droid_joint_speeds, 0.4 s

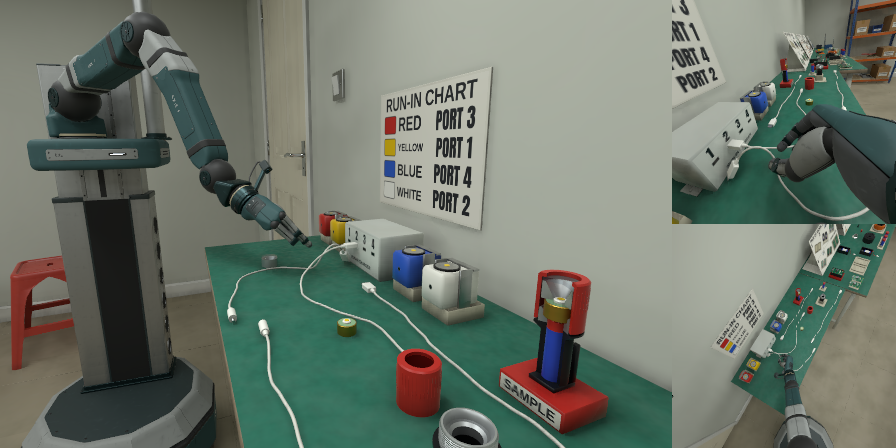R joints -44 65 90 -32 61, 537 517 867, 0 74 -67, 100 0 0, 6, tips 15 32 124, 15 62 125, 7 43 74. Torso joints 707. Base. Camera 1272 363 1060, -94 28 -21, 29 96 -1

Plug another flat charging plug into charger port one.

[0.00, 0.02, -0.01, -0.03, 0.02, 0.94, 0.000, 0.000, 0.000, 0.000, 0.000, 0.000, 0.000, 0.000, 0.000, 0.000, 0.000, 0.000, 0.000]
